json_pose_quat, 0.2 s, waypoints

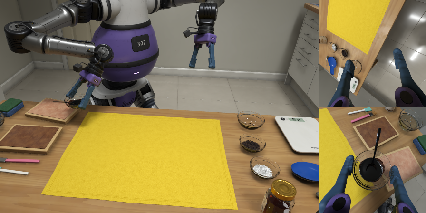R 383 -480 848, 0 -67 -75, -100 0 0, 91. L 610 -28 953, 26 -34 -90, -95 7 -30, 100. Camera 1231 -802 1356, -64 56 -53, 65 76 2
{"right": {"position": [0.383, -0.480, 0.848], "rotation": [0.251, 0.660, -0.661, 0.254], "gripper": 0.091}, "left": {"position": [0.610, -0.028, 0.953], "rotation": [0.013, 0.645, -0.733, 0.219], "gripper": 0.100}}

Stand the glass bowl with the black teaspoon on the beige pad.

{"right": {"position": [0.328, -0.498, 0.848], "rotation": [0.285, 0.571, -0.738, 0.220], "gripper": 0.083}, "left": {"position": [0.639, -0.026, 0.938], "rotation": [0.039, 0.723, -0.642, 0.252]}}
